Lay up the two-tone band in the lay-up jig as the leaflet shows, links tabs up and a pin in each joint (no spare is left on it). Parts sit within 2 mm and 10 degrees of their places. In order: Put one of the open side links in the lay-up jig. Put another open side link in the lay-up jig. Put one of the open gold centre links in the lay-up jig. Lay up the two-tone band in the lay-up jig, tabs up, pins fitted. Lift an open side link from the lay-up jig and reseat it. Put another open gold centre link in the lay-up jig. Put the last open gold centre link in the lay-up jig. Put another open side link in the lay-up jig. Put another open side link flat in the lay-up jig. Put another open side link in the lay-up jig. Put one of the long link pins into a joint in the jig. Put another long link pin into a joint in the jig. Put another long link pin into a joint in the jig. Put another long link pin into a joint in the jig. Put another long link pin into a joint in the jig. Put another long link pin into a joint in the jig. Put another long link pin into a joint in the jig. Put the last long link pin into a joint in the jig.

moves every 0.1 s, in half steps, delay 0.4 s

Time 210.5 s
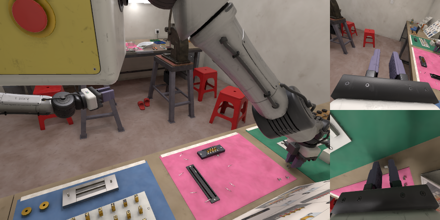C530 R629633378496600500514501401018e568553341 L449585427576498565565500424024e337561370

hold
hold
R500500500500502500497
hold
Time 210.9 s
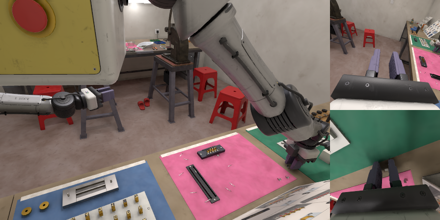C530 R629635378496600500514501401018e568553343 L449585427576498565565500424024e337561370

hold
hold
R500500500500500500497
hold
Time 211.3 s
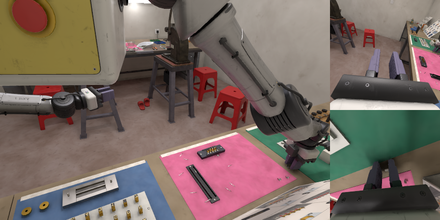C530 R629635378496600500513501401018e568553344 L449585427576498565565500424024e337561370

R500500500500500500497
hold
hold
hold
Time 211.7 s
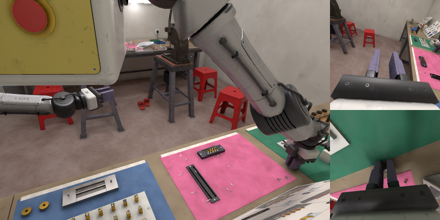C530 R629635378496600500513501401012e568553344 L449585427576498565565500424024e337561370

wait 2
R500494500
R500486500500498500500
R498482500500490500500
R494480500500482500500
R476476507500472500500
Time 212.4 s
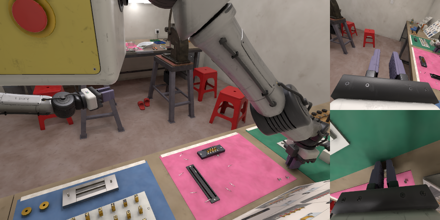C530 R629635378496600500513501401010e568553344 L449585427576498565565500424024e337561370

R458476512500466500500
R445482514500464500500
R437488515500464500500
R435490517500462502500
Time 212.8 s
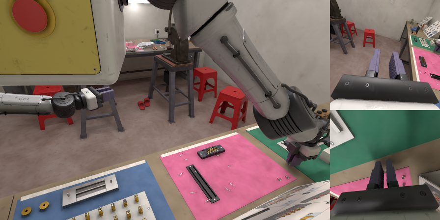C530 R628631378496600500522501402010e568553340 L449585427576498565565500424024e337561370

R435494517500462502500
R435496517500462500500
R435498517500464500500
R435498519500464502500
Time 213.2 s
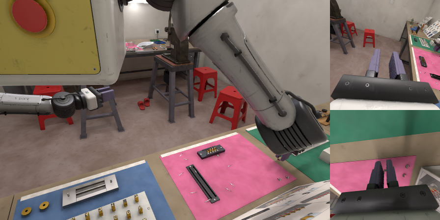C530 R616627381497600499547500412010e565554329 L449585427576498565565500424024e337561370

R437498519500464502500
R435498519500462500500
R435498517500462500500
R435500517500464500500
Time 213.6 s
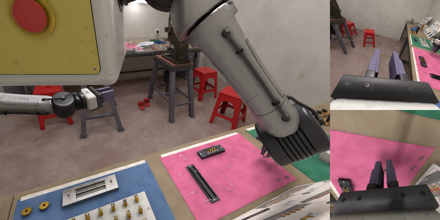C530 R603626384497600498570500428010e563554323 L448585427576498565565500424024e337561370

R435500519500464502500
R435500521500464502500
R435500519500462500500
R435500517500462500500
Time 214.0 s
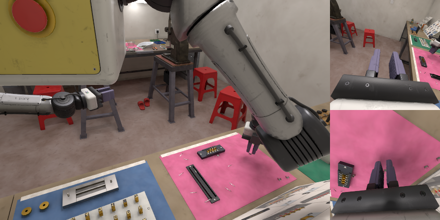C530 R590626388498600497587500450010e562554320 L448585427576498565565500424024e337561370

R437500517500464500500
R437500517500464500500
R435500517500462502500
R435502517500462502500
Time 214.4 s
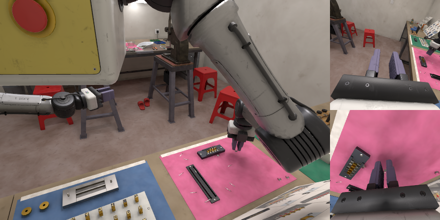C530 R577626393499600496597500476010e561554319 L449585427576498565565500424024e337561370

R435502517500464500500
R441502517500464500500
R449504514500464500500
R466506509500470502500
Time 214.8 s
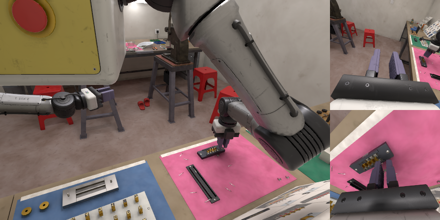C530 R563626397500600496600500504010e562554321 L449585427576498565565500424024e337561370

R482506505500478502500
R494508500500488500500
R498510500
hold
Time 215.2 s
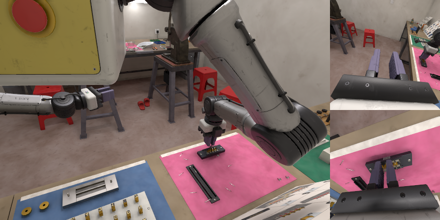C530 R552627400501600496595500530010e562555325 L449585427576498565565500424024e337561370

R500504500
R500502500
hold
hold
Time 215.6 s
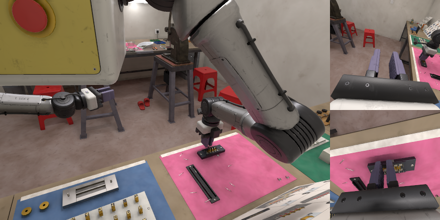C530 R551629401501600496593500537010e563556327 L449585427576498565565500424024e337561370

R500502500
R500506500
R500508500
R500506500
R500504500
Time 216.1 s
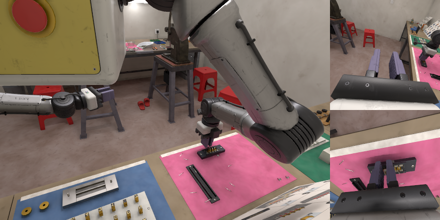C530 R551629401501600496593500537010e562556327 L449585427576498565565500424024e337561370

R500504500
hold
hold
hold
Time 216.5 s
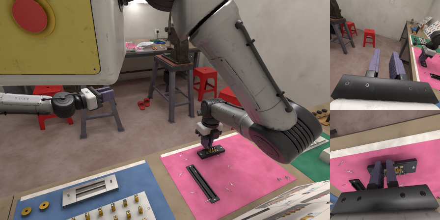C530 R551630401501600497593500537010e562556327 L448585427576498565565500424024e337561370

hold
hold
R502500500
hold
R502502500
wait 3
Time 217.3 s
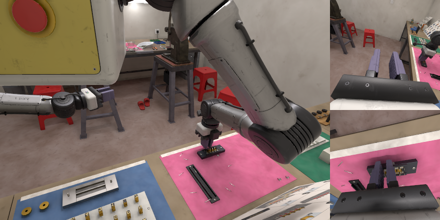C530 R551631401501600496593500537010e562556327 L449585427576498565565500424024e337561370

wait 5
R500500498
hold
hold
hold
hold
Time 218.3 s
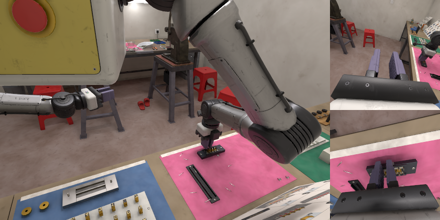C530 R551631401501600496593500537010e562557328 L449585427576498565565500424024e337561370

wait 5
R500502500
hold
R500502500
hold
hold
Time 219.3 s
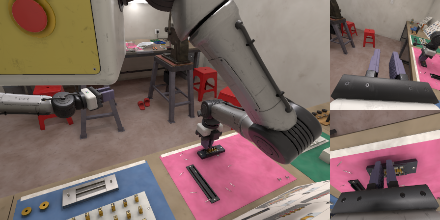C530 R551631401501600496593500537010e562556327 L449585427576498565565500424024e337561370

hold
hold
hold
hold
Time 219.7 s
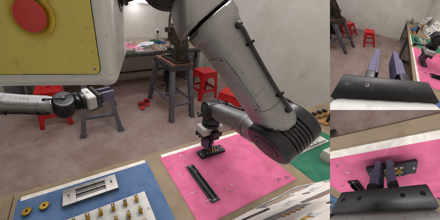C530 R551631401501600496593500537010e562557327 L449585427576498565565500424024e337561370

hold
hold
R500500500500500500508
hold
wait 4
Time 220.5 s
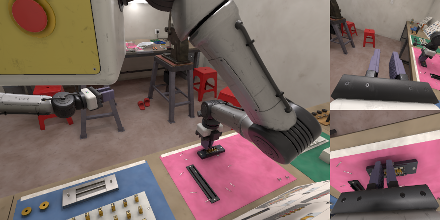C530 R551631401501600496593500537010e562557327 L449585427576498565565500424024e337561370

R500492500
R500486500
R500486500500502500500
R502490500500508500500
R506488498500520500500
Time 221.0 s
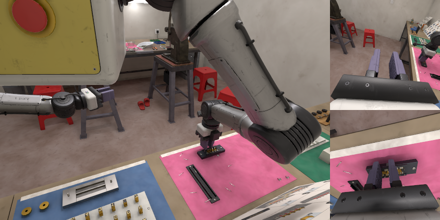C530 R551631401501600496593500537018e562557327 L449585427576498565565500424024e337561370

R512484493500530500500
R517486487500536500500e483508479
R521492487500538500500
R521496487500538500500
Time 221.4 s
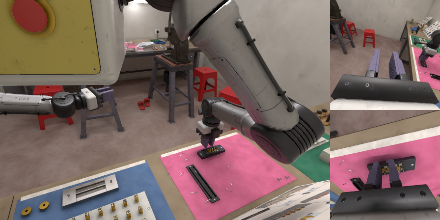C530 R551629400501600496594500533018e562556327 L449585427576498565565500424024e337561370

R523496487500538500500
R523496487500538500500
R523496487500538500500
R521498487500538500500
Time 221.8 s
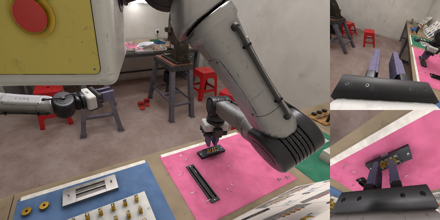C530 R554626398500600496600500507018e559557322 L448585427576498565565500424024e337561370

R523498487500538500500
R523498485500538500500
R523500487500538500500
R523500487500536500500
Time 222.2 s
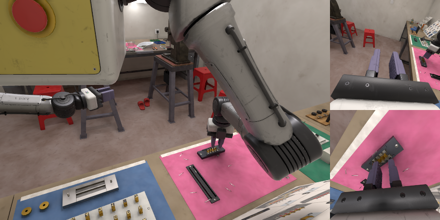C530 R559625394499600497598501478018e556558319 L449585427576498565565500424024e337561370

R523498487500536500500
R523498487498538500500
R523500487498538500500
R524500489500538498500
